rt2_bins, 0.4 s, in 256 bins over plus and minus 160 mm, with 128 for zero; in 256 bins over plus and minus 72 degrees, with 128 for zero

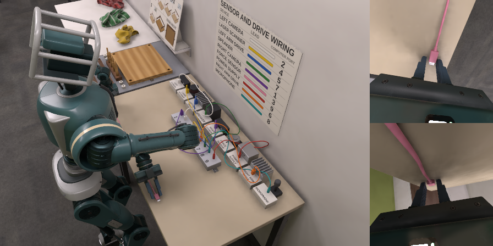R 215 -214 15, 0 -78 -63, 100 0 0, 25. L 223 457 12, -1 1 -100, -100 2 1, 25. Base. Camera -13 -936 1167, 33 64 -70, 89 -46 0

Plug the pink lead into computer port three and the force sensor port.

0 128 129 128 128 128 127 254 128 128 128 128 127 128 255 128 128 128
